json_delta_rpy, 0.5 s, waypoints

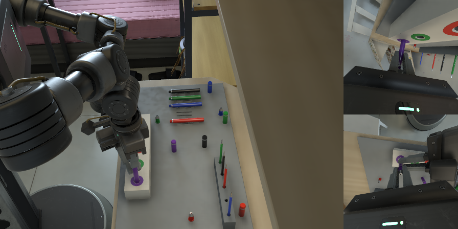R 396 -357 1036, 0 0 -100, -14 99 0, 11. L 394 -347 994, 21 -85 -49, 97 23 0, 12. Base. Camera 382 -942 1742, 14 70 -70, 97 -24 -4

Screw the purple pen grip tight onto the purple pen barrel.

{"right": {"position": {"x": -0.1, "y": -0.3, "z": 0.0}, "rotation": {"roll": 0.0, "pitch": 0.0, "yaw": 43.7}, "grip": 0.22}, "left": {"position": {"x": -0.1, "y": -0.7, "z": 0.1}, "rotation": {"roll": 0.4, "pitch": 0.4, "yaw": -0.1}, "grip": 0.00}}
